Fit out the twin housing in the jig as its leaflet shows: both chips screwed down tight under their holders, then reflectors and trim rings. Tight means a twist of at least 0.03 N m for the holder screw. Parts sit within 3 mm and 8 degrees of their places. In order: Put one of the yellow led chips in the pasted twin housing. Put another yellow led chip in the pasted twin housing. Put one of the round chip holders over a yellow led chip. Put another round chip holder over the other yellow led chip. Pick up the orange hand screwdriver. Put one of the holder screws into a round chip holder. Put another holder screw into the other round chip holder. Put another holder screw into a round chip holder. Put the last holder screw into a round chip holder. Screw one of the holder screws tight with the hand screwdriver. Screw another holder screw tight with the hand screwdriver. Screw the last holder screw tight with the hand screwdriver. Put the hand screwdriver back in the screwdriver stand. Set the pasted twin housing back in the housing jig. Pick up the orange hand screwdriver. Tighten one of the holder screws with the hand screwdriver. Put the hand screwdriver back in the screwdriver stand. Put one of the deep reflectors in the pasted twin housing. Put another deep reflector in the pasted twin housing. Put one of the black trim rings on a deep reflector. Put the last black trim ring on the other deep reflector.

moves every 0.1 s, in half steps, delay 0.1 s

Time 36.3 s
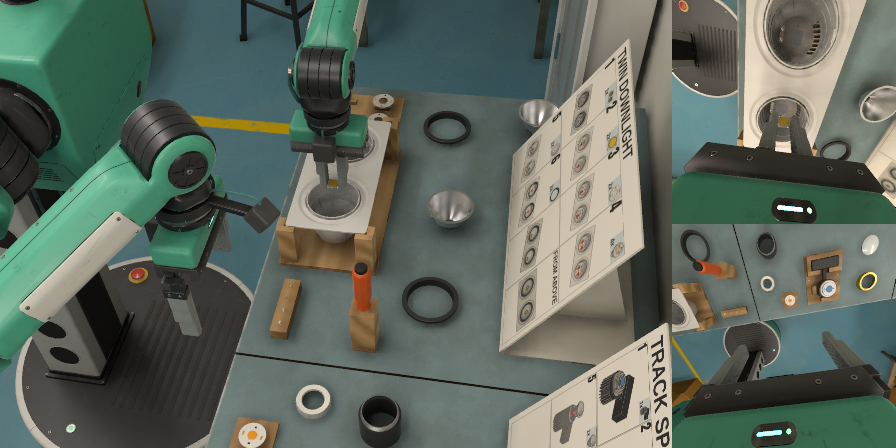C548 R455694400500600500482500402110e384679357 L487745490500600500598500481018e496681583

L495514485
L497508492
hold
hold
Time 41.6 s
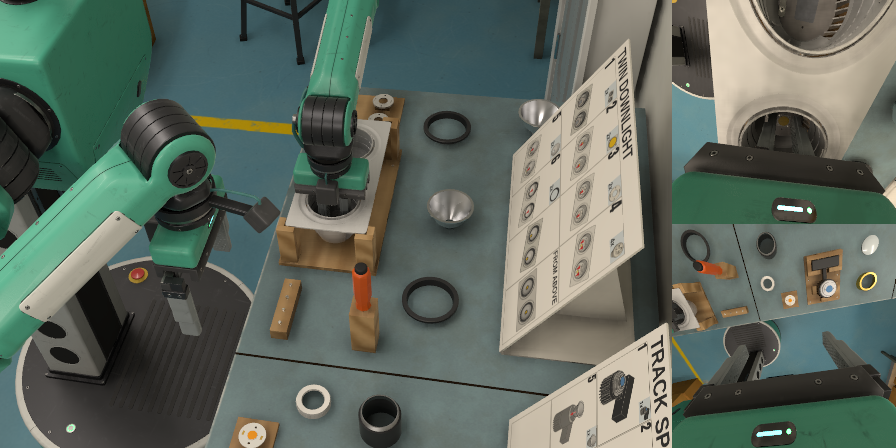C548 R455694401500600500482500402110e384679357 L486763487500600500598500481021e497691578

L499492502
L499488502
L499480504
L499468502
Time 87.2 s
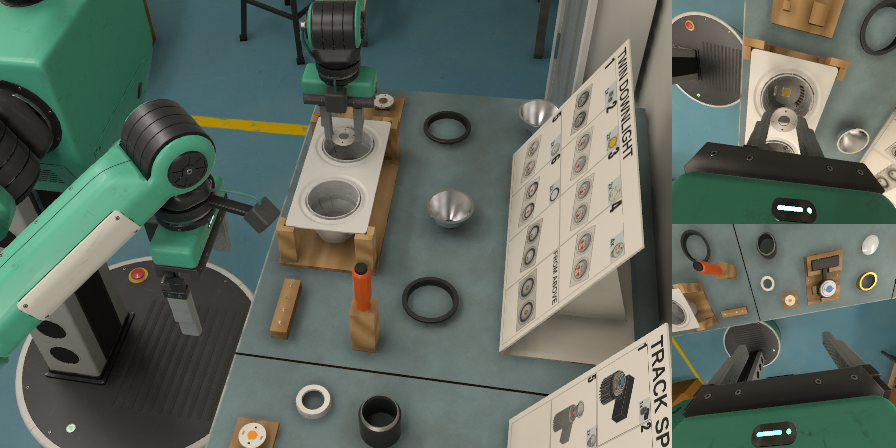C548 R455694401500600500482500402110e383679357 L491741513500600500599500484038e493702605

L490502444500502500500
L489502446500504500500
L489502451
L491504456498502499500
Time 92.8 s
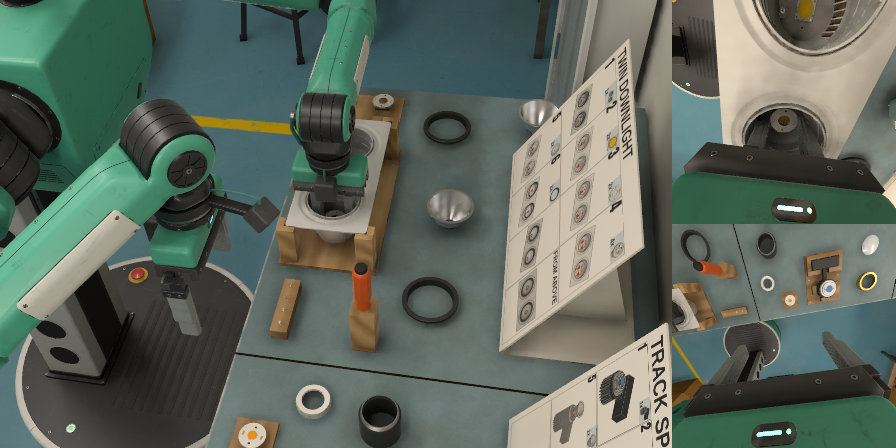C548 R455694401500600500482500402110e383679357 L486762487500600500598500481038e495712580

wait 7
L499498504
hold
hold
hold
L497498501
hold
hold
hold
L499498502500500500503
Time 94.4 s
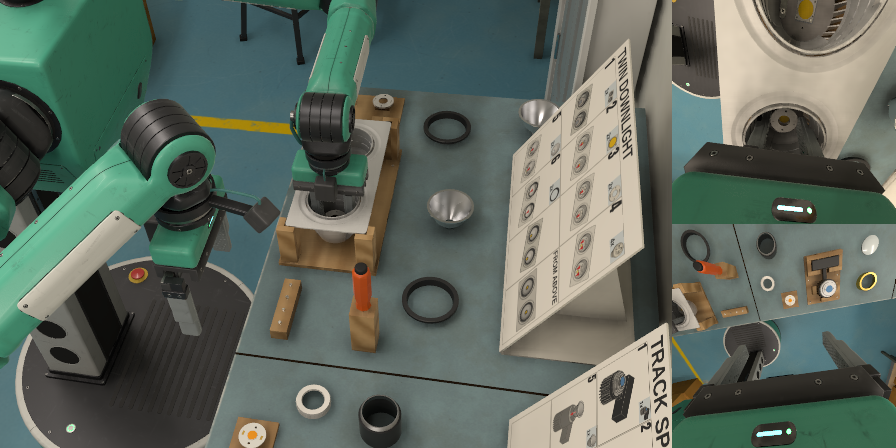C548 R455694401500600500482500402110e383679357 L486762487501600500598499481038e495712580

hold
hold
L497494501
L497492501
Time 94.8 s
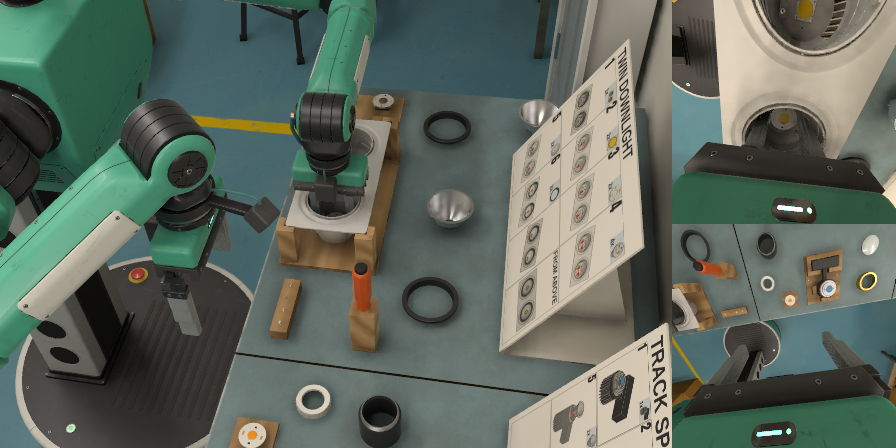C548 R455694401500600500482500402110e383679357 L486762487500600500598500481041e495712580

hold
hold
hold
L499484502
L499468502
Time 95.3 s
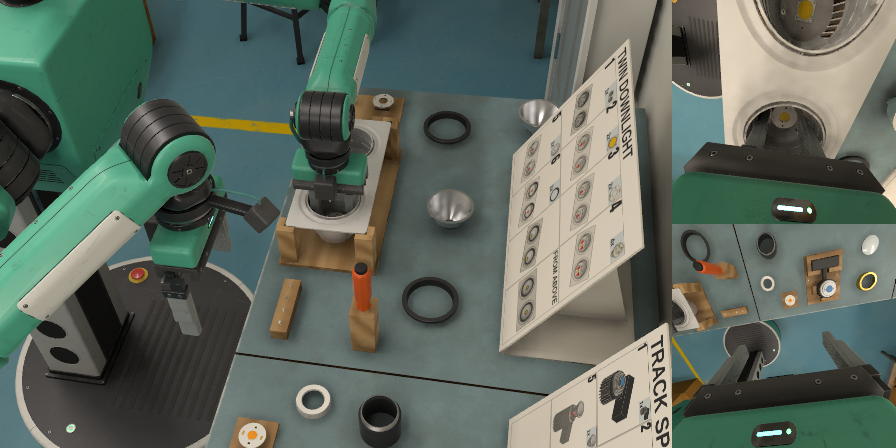C548 R455694401500600500482500402110e383679357 L486761487501600500598499481041e495711580

L499456502
L499452504
L501444509
L502442516
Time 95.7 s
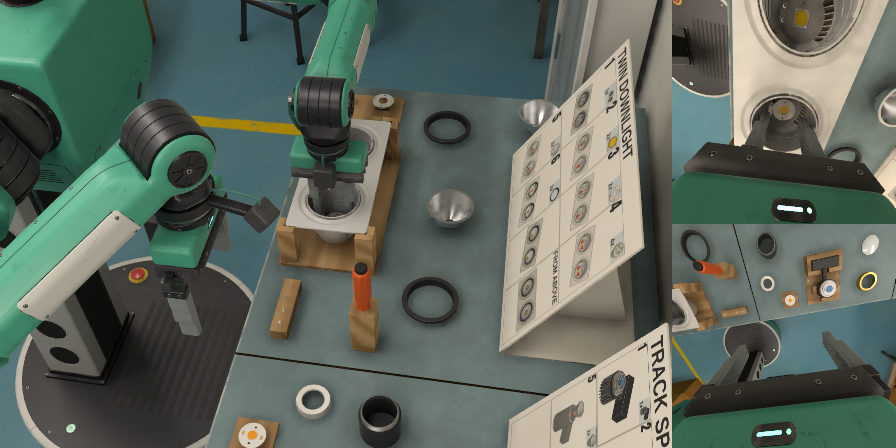C548 R455694401500600500482500402110e383679357 L486753487501600500598499481041e496707579

L504452529
L507464542
L508476557
L509482570
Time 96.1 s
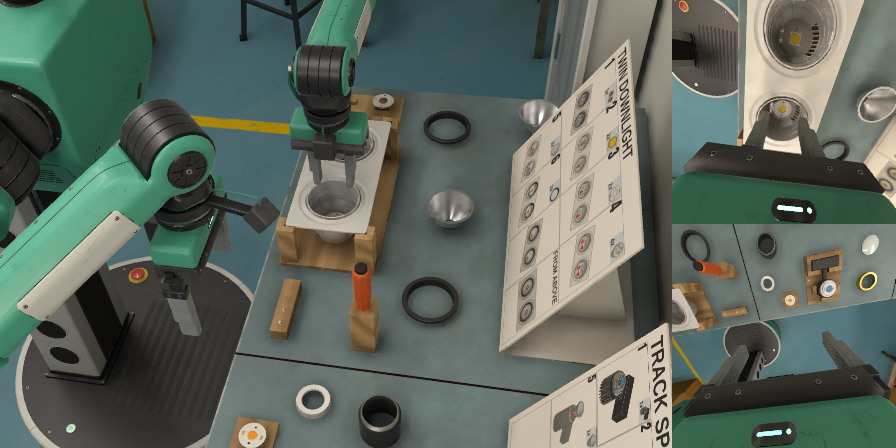C548 R455694401500600500482500402110e383679357 L487743492501600500598499481041e496702584

L511488582
L514492591500502500500
L517494593500504500500
L521494590
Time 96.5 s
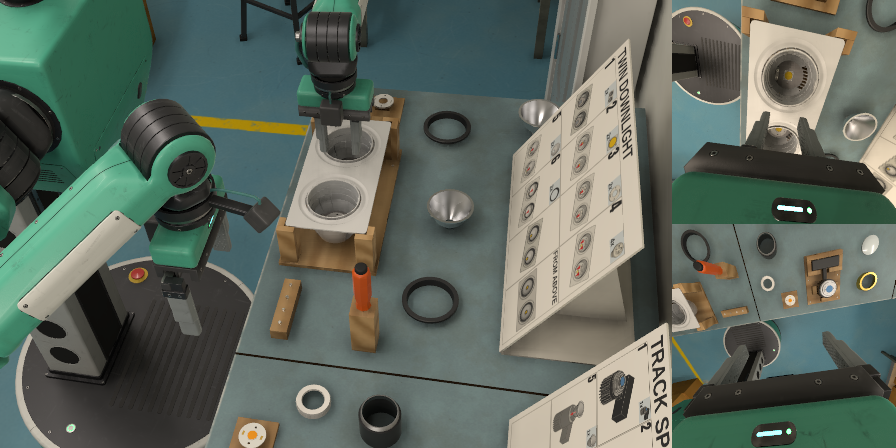C548 R455694401500600500482500402110e383679357 L490740509501600500598499481041e494701601

L526498587502504501500
L530504583502504501500
L534508582
L535512580500502500500
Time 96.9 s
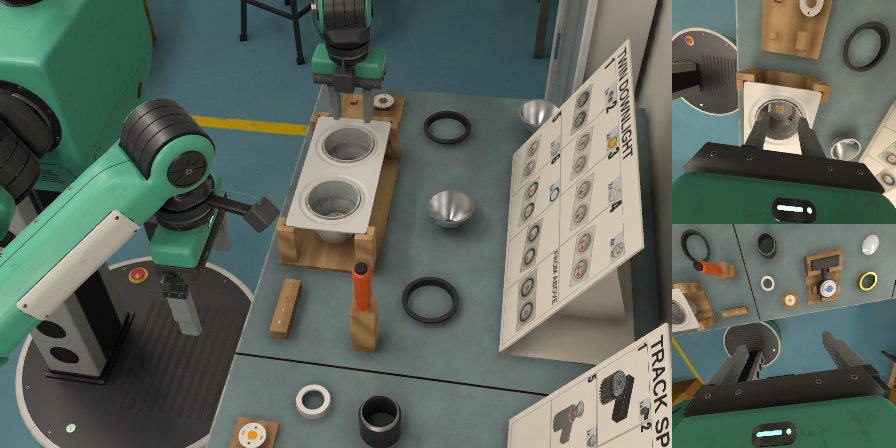C548 R455694401500600500482500402110e383679357 L496740527501600500598499478041e488701618

L534514578500504500500
L531516574500504500500
L527518573
L521520573500502500500
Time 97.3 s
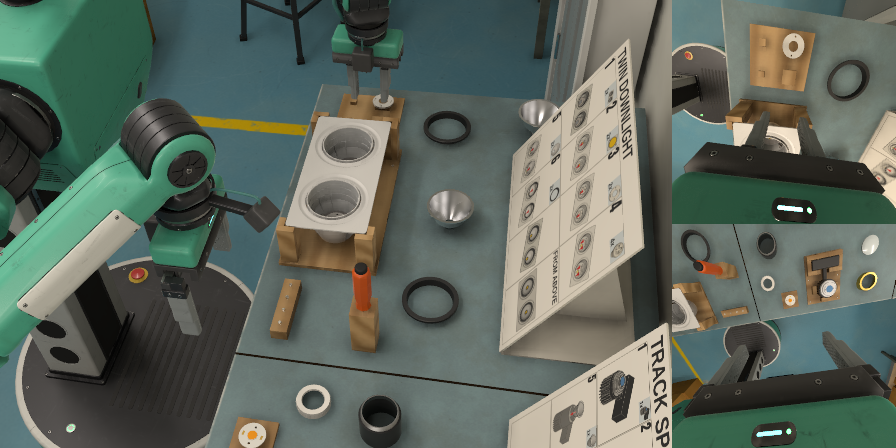C548 R455694401500600500482500402110e383679357 L503743543500600500597500476041e480702633

L515524570500504500500
L512530569
L507534559
L505536547501502498500
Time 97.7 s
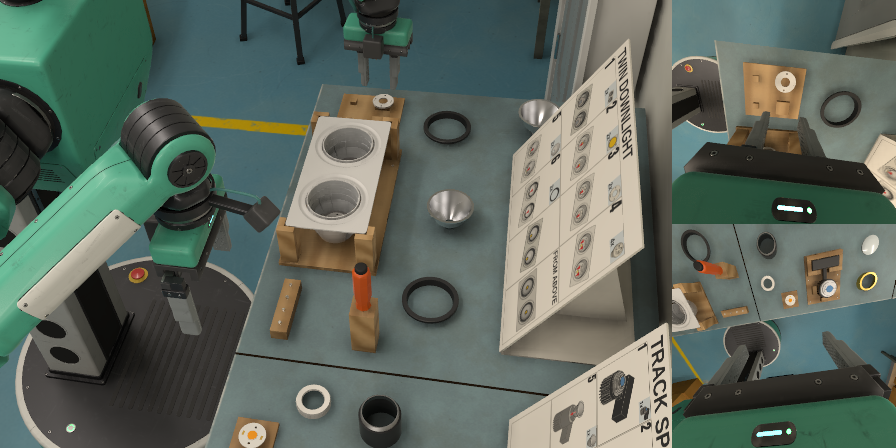C548 R455694401500600500482500402110e383679357 L507749558500600500596500474041e472704644

L502540533
L503538520
L501538513
L501534509
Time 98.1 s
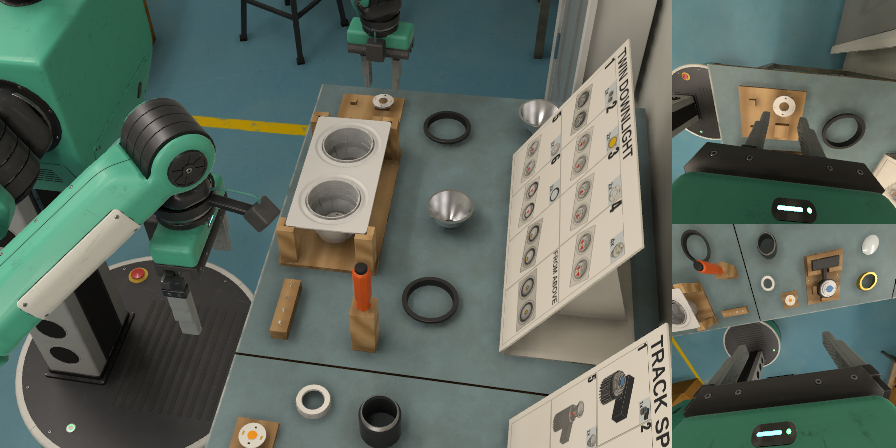C548 R455694401500600500482500402110e383679357 L508757566500600500596500473041e467706649

L500522504
L499506502
L498498499500500500500
hold
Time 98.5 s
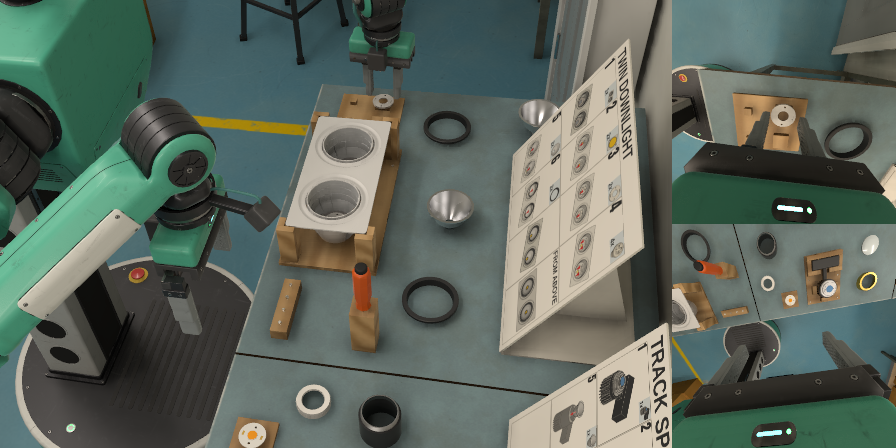C548 R455694401500600500482500402110e383679357 L508762567500600500596500473041e466708650

hold
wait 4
L498502499500500500506
L498506499
L499510502
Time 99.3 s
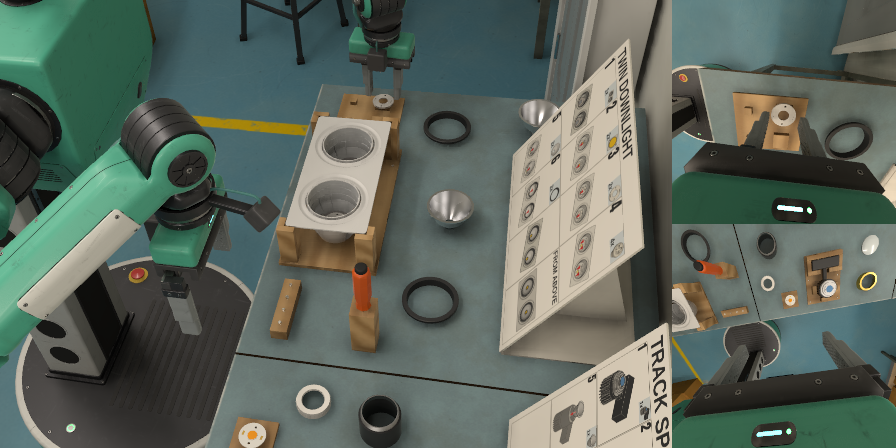C548 R455694401500600500482500402110e383679357 L508763566500600500596500473047e466708649

L499512502e503498499
L497512501
L497510501
L497508501
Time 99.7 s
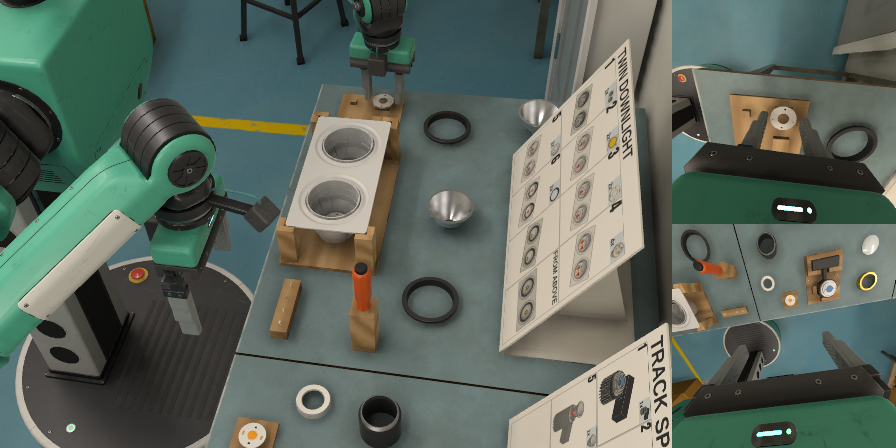C548 R455694401500600500482500402110e383679357 L508765566500600500596500473047e466708649

L497506501
hold
hold
hold
L497500501500500500497
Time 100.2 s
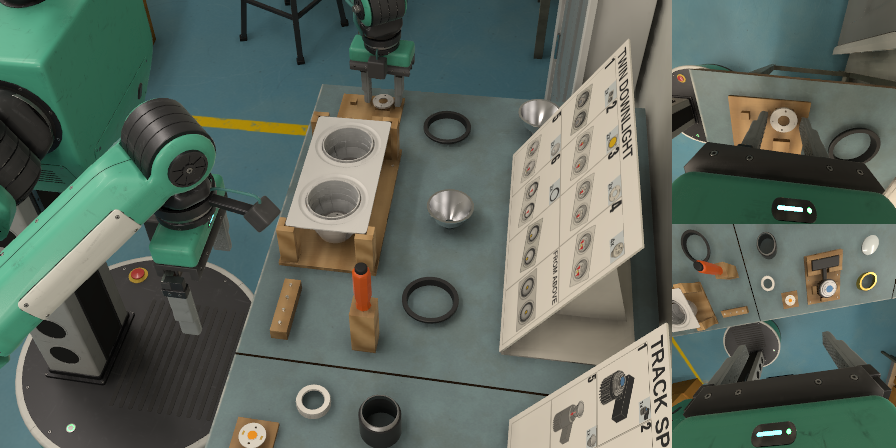C548 R455694401500600500482500402110e383679357 L508767566500600500596500473047e466709649

hold
hold
L500498500500500500497
hold
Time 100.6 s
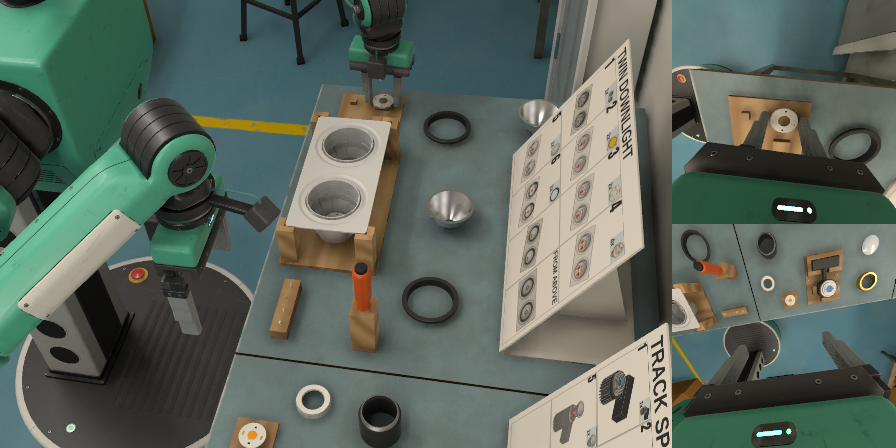C548 R455694401500600500482500402110e383679357 L508767566500600500596500473041e466709649

L497498501500500500497
L497498501
L497498501500500500497
hold
hold
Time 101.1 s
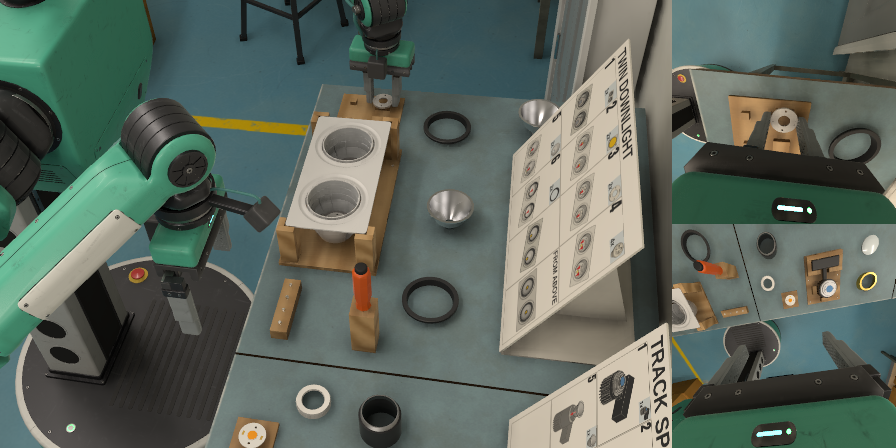C548 R455694401500600500482500402110e383679357 L508767566500600500596500473038e466709649

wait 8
L499486502
L499474502
L500464500
L498458499
L497456497
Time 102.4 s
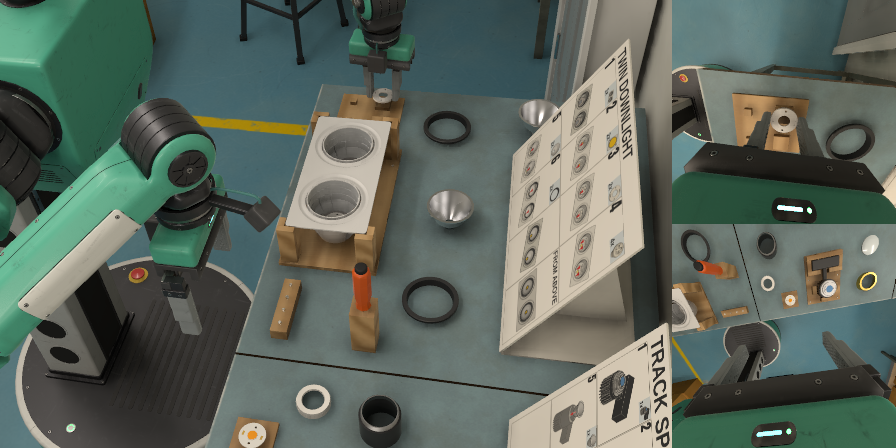C548 R455694401500600500482500402110e383679357 L508762567500600500596500473038e466707649

L497454492
L496452477500498500500
L493452463
L488454453500498500500
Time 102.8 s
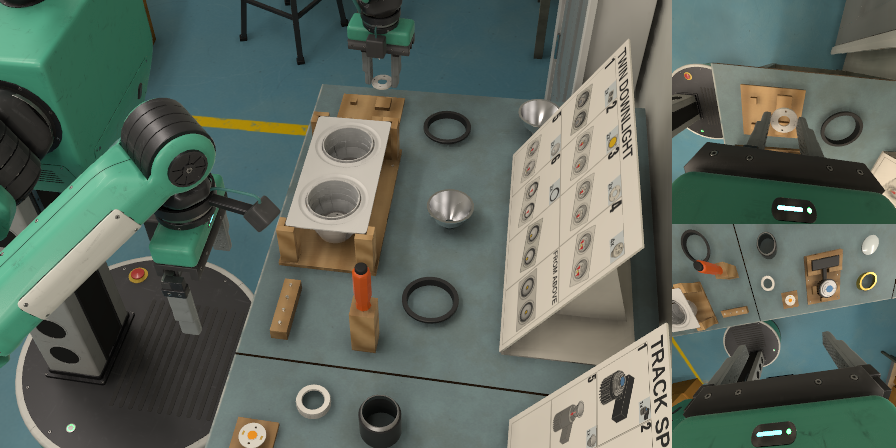C548 R455694401500600500482500402110e383679357 L508753564500600500596500473038e468704648

L485458445500496500500
L483470444
L479482443498496499500
L474488445
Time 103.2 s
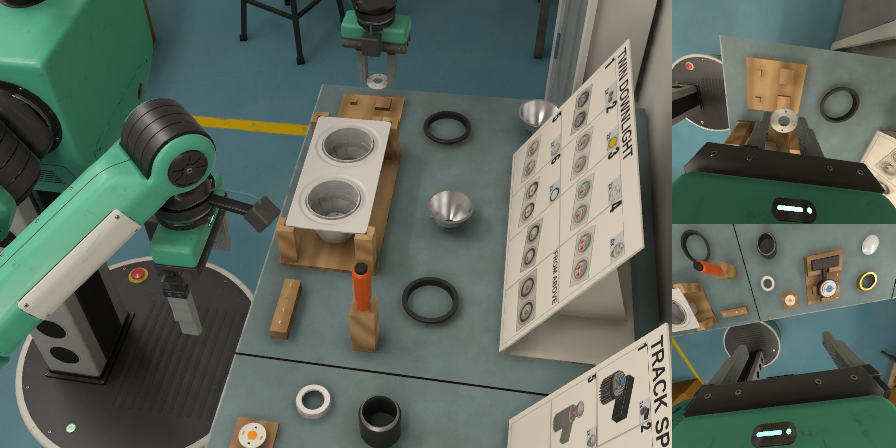C548 R455694401500600500482500402110e383679357 L505744553500600500597500475038e475703640

L469492443500496500500
L465494441e530496451
Re502496501 L464496443500498500500
L467496446498496499500e526500454
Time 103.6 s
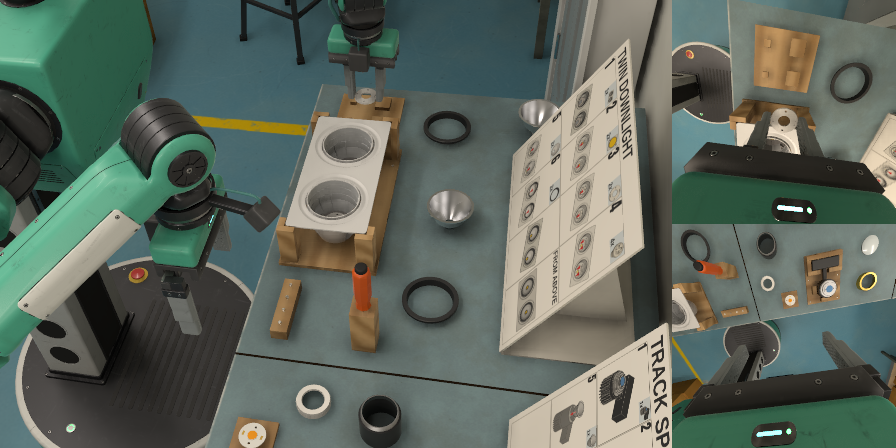C548 R455694401500600500482500402110e383678357 L500743540500600500598500478038e482702630

L472500450
L480500452
L483508455500498500500
L487514461
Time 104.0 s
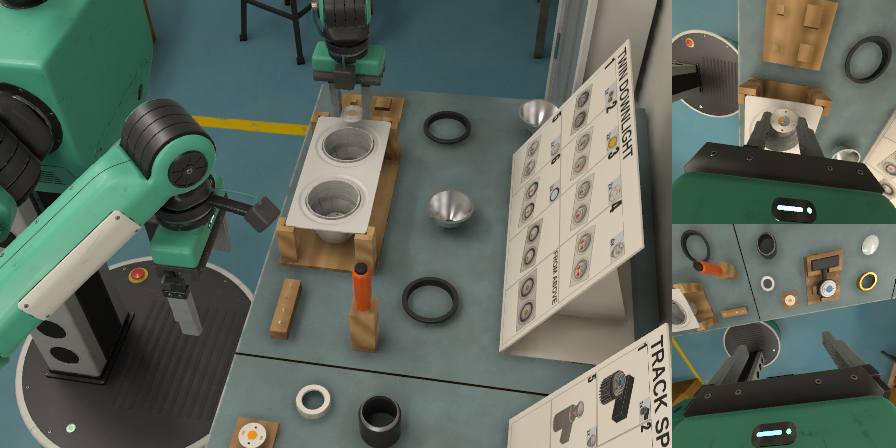C548 R455694401500600500482500402110e383679357 L494743529501600500598499480038e487703621

L490516464
L494516472
L496514477
L496508488
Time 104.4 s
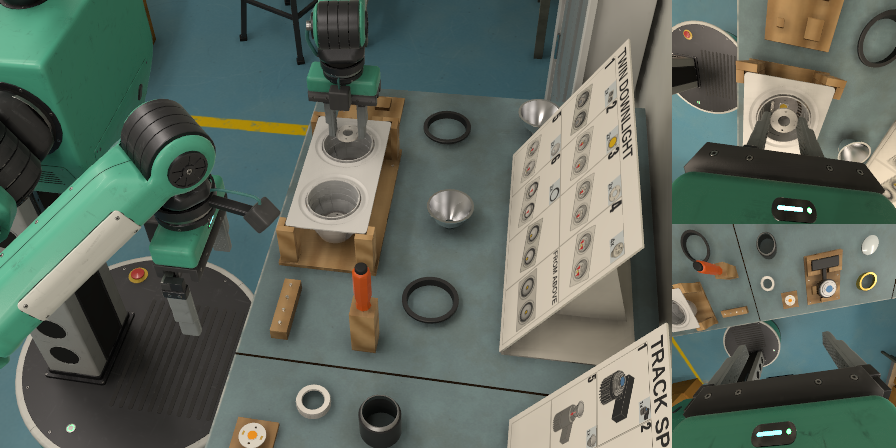C548 R455694401500600500482500402110e383679357 L492746521500600500598500481038e490705613

hold
hold
hold
hold
hold
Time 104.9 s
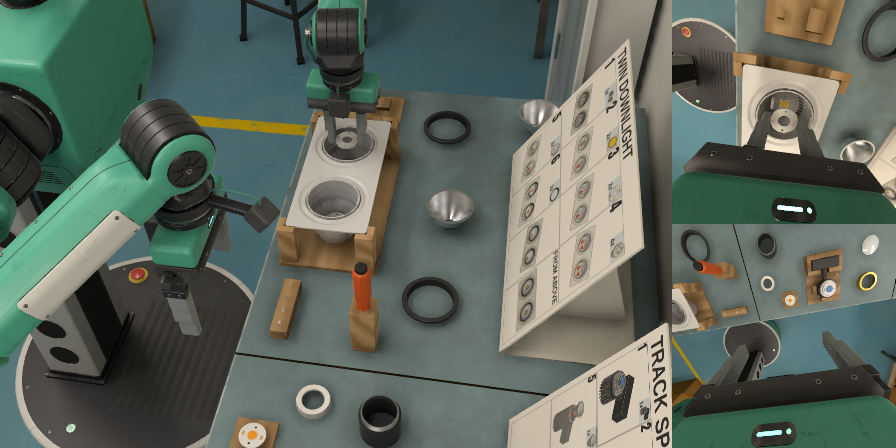C548 R455694401500600500482500402110e383679357 L492747519501600500598499481038e491705611

L499500504
hold
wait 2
L499502502
L499506502
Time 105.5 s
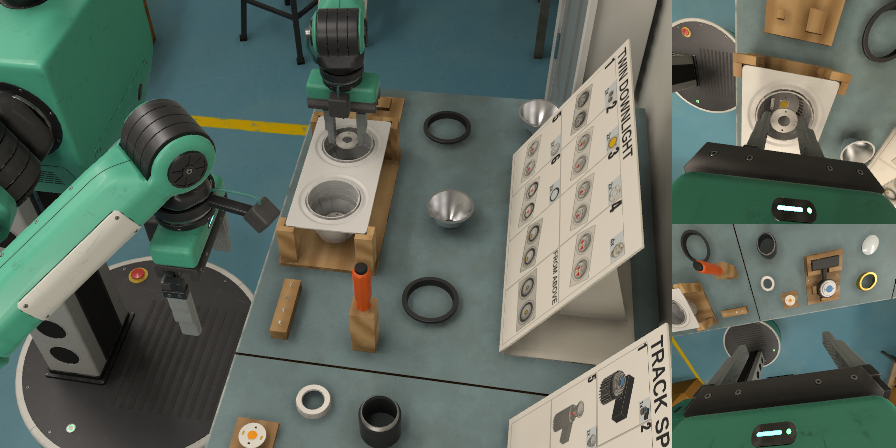C548 R455694401500600500482500402110e383679357 L492748519501600500598499481038e490705611

L497512501
L498514499
L498516499
L500516500
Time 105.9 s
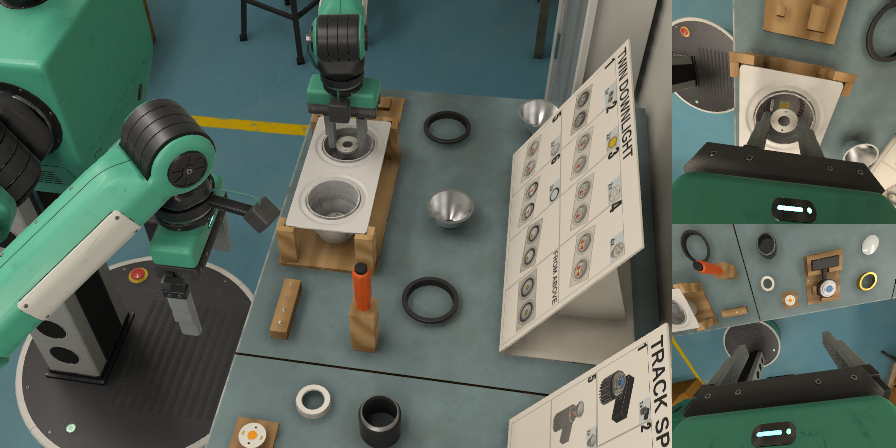C548 R455694401500600500482500402110e383679357 L492750519500600500598500481038e490707611

L499518502499498502500
L499518502
L499518504
L499518502
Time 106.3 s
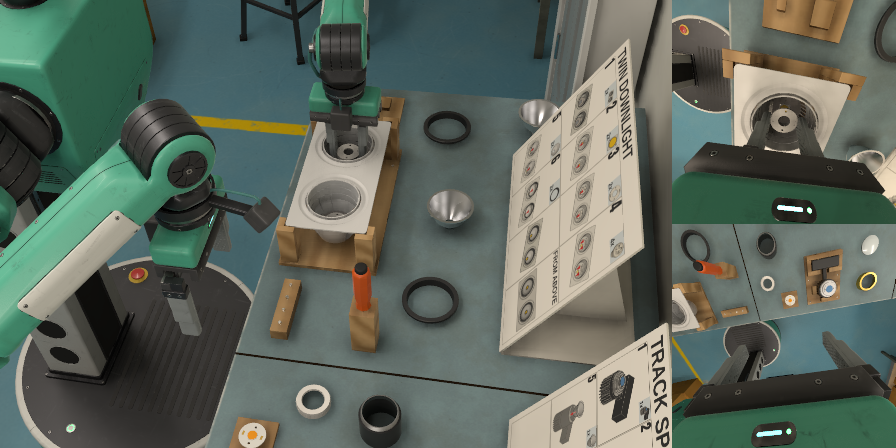C548 R455694401500600500482500402110e383679357 L492755519499600500598500481038e490709611

L499518502
L499518502
L497516501
L497514501
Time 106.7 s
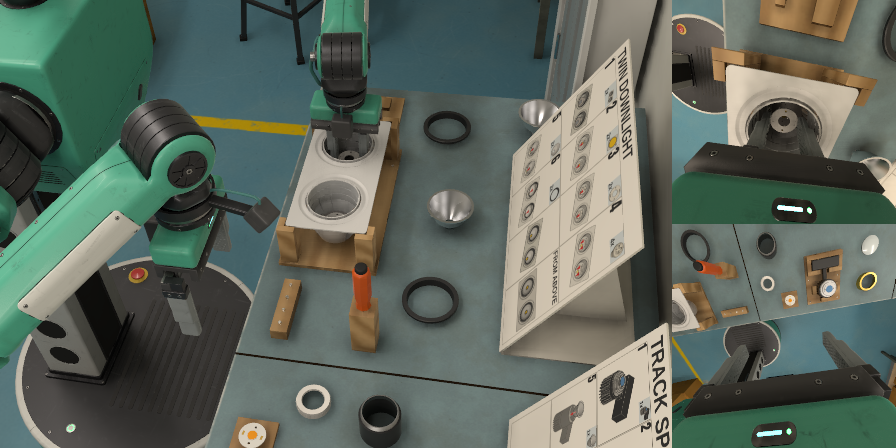C548 R455694401500600500482500402110e383679357 L492759519500600500598500481038e489711611

L499512502
L499508504
L499504504
hold
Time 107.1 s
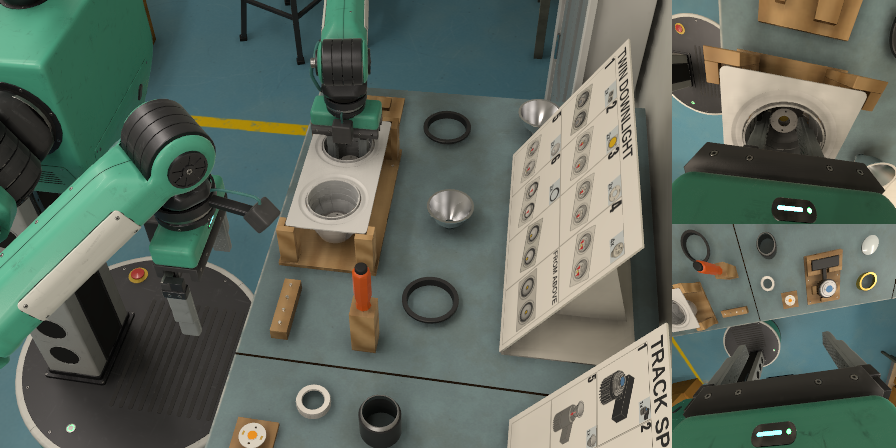C548 R455694401500600500482500402110e383679357 L492761519499600500598500481038e489713612

hold
hold
L498500499
hold
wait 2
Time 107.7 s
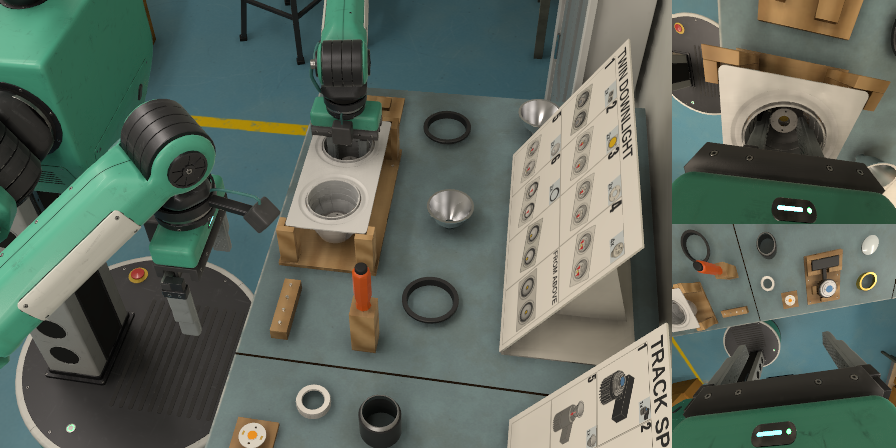C548 R455694401500600500482500402110e383679357 L492762519500600500598500481038e489713611

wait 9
L499498504
hold
hold
hold
L499498502500500500504
hold
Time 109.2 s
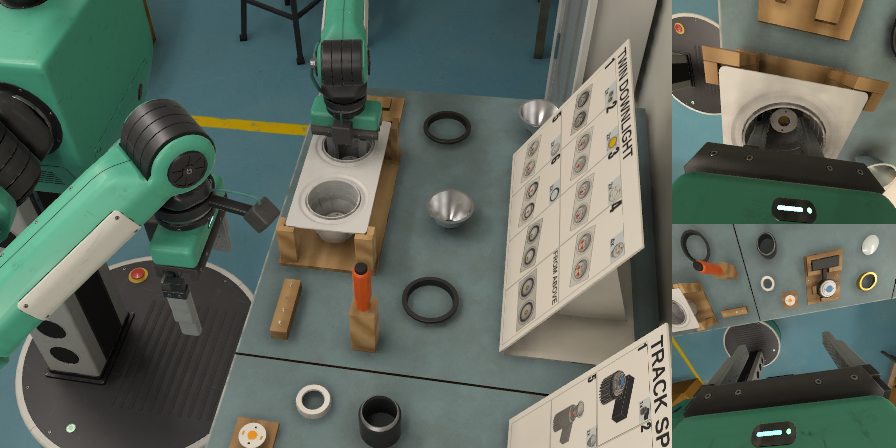C548 R455694401500600500482500402110e383679357 L492761519500600500598500481038e489713612

hold
L499494502
hold
hold
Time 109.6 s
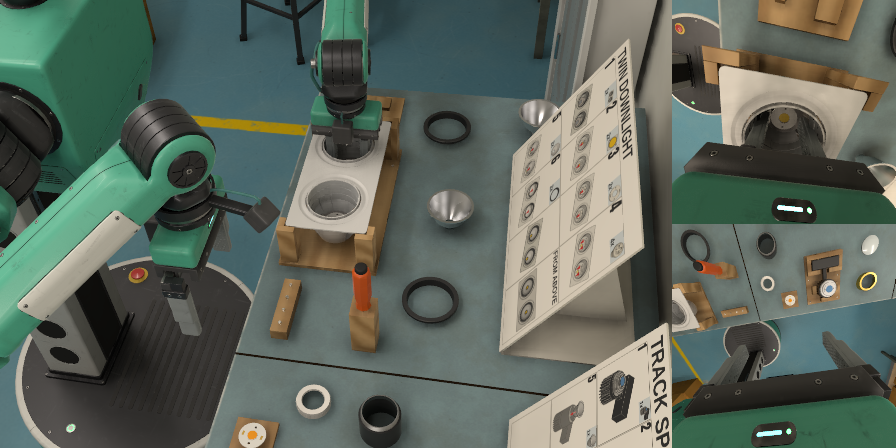C548 R455694401500600500482500402110e383679357 L492761519499600500598501481042e489713612

hold
R509498510500502500460e513486501 L497488501
R523498518500504500460 L497478501
R531500525500506500460 L499472502
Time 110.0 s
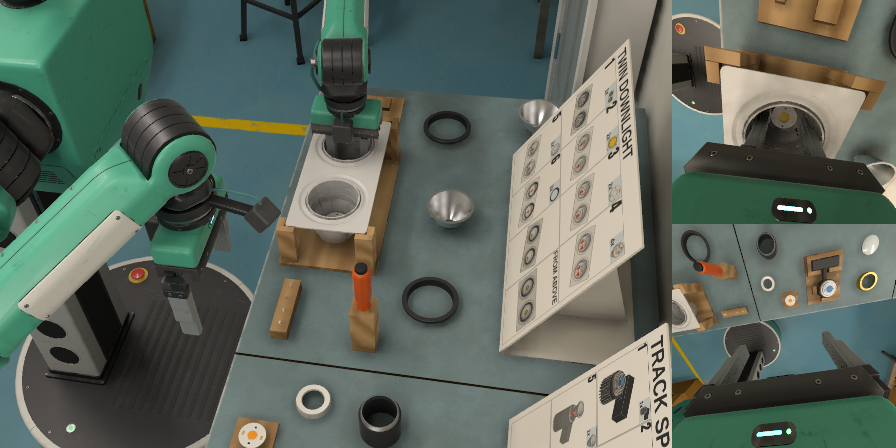C548 R456694401500600500481500402100e384678357 L492760519499600500598501482042e489711612

R536502529500506500472 L499472504
R540500529500506500500 L499462502
R541502531500508500500 L499460502
R545504533499508497500 L499460502
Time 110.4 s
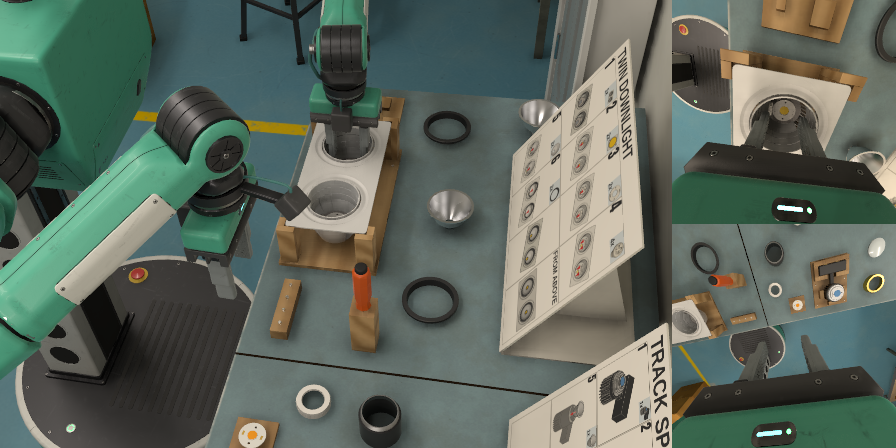C548 R464694406499600500477500403050e392675359 L492754519500600500598500482042e490708611

R547508533499508497500e547484516 L500458504
R547510533500510500500 L507456509
R547510533500510500500 L516454515
R547512533500510500500 L522456520
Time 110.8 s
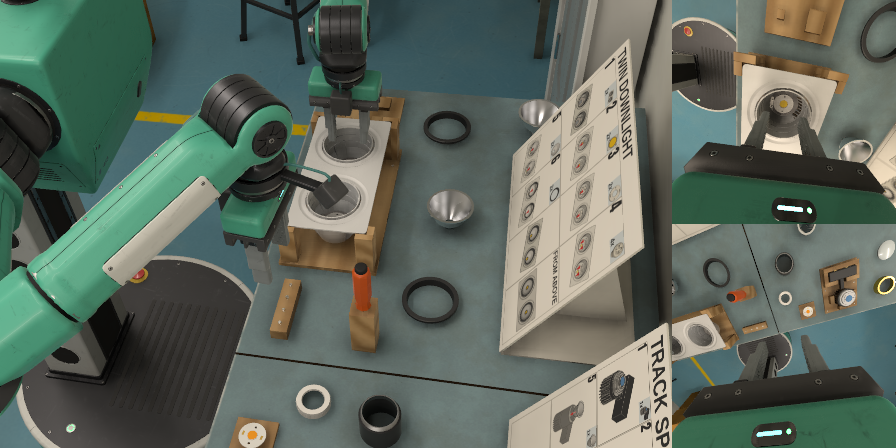C548 R474696413500600500470500405050e402672362 L493745519500600500598500481042e490704611

R544516535501512498500 L525458523498502499500
R541520531501512498500 L529462524500508500500
R540522531498510499500 L529464524500514500500e495464517
R537522527498510499500 L532466523501524498500e495452517
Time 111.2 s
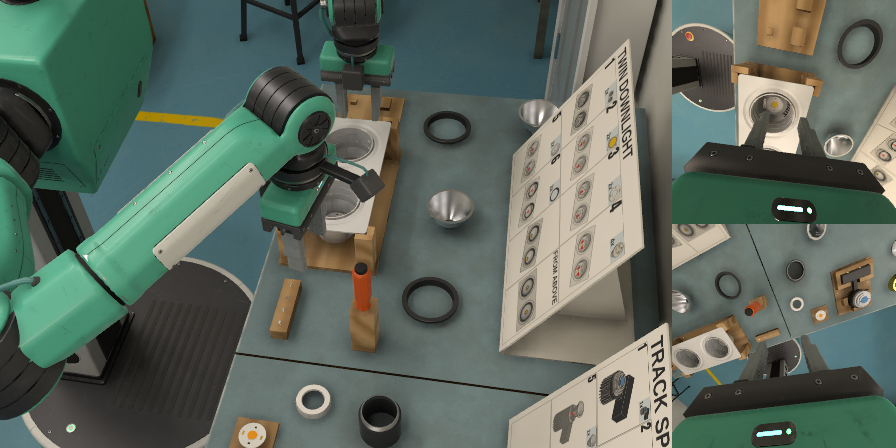C548 R484700419500600500463500407050e412671366 L499736524500600500598500479042e490699615

R533522526501512498500 L534466524501532498500
R530526522501512498500 L535468526500536500500
R526526521500510500500 L535468526500538500500
R523524518500510500500 L537468527500538500500
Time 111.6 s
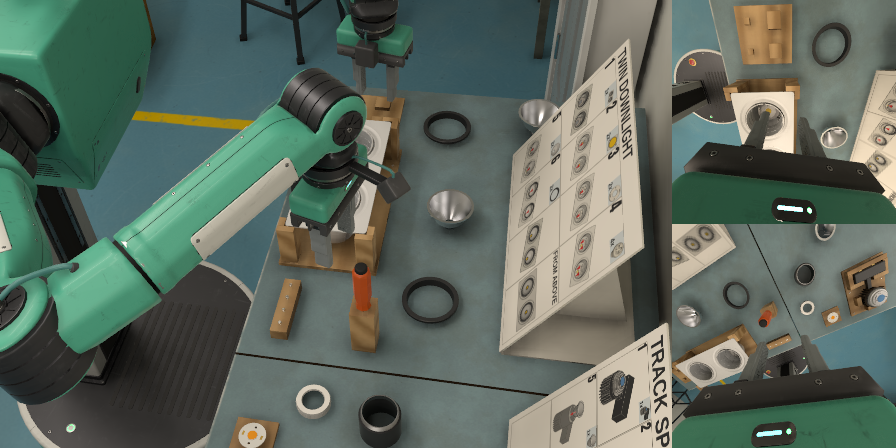C548 R491705425500600500455500411050e419670369 L506730528500600500591500459042e489692618

R519524516501510498500 L537468527498536499500
R514526514501510498500 L538472528498534499500e493474512
R509528514500510500500e517512511 L540474529501536498500e493462512
R507532516500508500500 L540474531501534498500
